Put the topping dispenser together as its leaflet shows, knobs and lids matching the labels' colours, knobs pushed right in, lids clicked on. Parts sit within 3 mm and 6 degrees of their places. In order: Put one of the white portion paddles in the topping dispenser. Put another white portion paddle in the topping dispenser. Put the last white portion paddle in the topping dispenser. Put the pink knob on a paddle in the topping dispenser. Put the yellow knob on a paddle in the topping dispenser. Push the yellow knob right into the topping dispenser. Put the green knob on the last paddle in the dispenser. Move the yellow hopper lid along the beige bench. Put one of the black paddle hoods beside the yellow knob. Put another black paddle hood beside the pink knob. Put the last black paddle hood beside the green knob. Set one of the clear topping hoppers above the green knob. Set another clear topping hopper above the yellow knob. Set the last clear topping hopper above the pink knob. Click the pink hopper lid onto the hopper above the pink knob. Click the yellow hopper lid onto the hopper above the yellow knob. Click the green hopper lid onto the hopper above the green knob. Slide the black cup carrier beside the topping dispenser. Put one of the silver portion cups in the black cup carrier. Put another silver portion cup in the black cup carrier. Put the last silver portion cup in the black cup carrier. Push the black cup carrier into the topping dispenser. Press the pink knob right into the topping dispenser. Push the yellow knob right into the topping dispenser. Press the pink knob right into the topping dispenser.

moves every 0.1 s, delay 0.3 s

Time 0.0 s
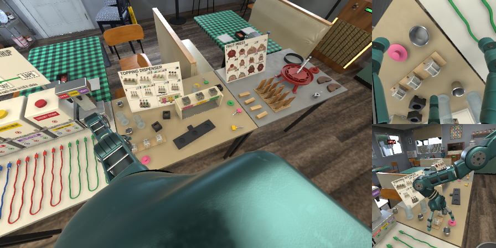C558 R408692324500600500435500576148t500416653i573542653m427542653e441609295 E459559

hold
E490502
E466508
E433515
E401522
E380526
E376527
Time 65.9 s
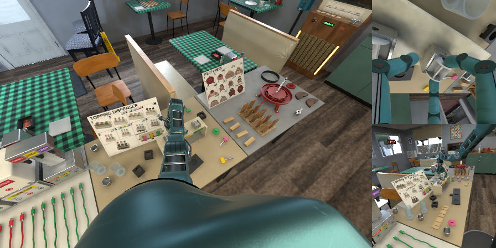C554 R491690374531593517580464548047t500463653i525515649m474515649e491623306 E475555

hold
Ri504502501
R500499500
R500497500
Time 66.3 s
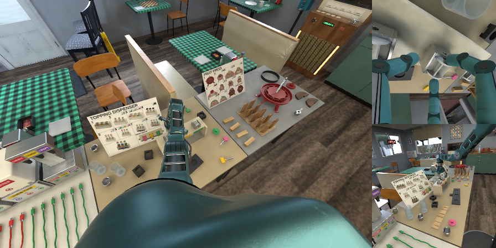C554 R491690374531593517580464548052t500463653i528516652m470517652e491623306 E475555

R500495500501500501500t500499500i502501500m499501500
R500491499501501502500i502501500
R501487498502502502500i502501500m498501500
R505484498503504503500t500499500
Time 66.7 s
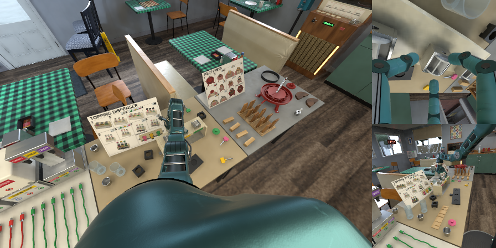C554 R491689374531593518580464548055t500463653i531518652m469518652e491623306 E475555

R510483499503506504500t500499500i501501500
R518487500504509505500
R526493500504511505500t500499500i501501500
R532495499504513506500
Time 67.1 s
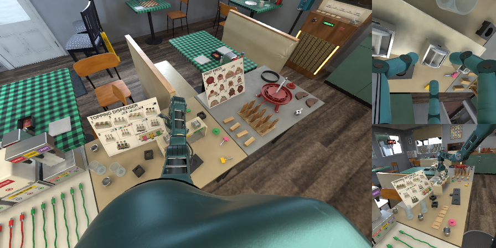C554 R492683373528594520584466543059t500462653i532519652m467519652e492626303 E475555

R534496498504515506500
R536498498504515506500
R536499498504514506500t500499500i501501500m499501500
R536503499503514506500
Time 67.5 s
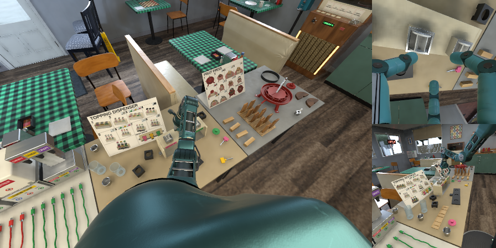C554 R503680373524595521592471526060t500461653i533519652m467519652e498628300 E475555

R537506501502514506500t500499500m498501500
R539509501502515505500
R539512501502514505500t500499500
R540513501501514505500
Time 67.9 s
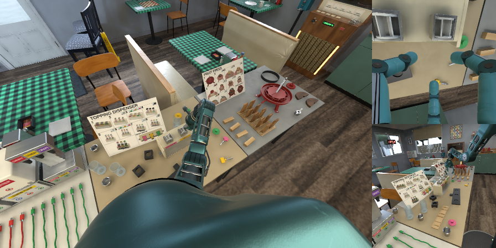C554 R519680373519596521598480504062t500460653i534520652m466520652e507629298 E475555

R540512501501514505500
R536511501501512504500
R531509501501510503500i501501500
R522506502501507502500
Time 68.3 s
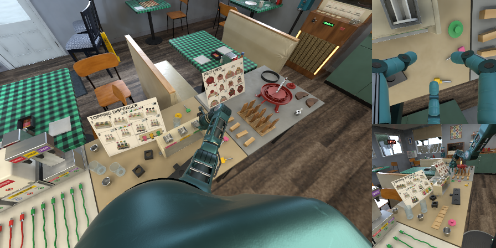C554 R536685373516597519598488482064t500460653i534520652m465520652e516626298 E475555

R513503501501504501500
R506502500
R501500500500501500500
hold
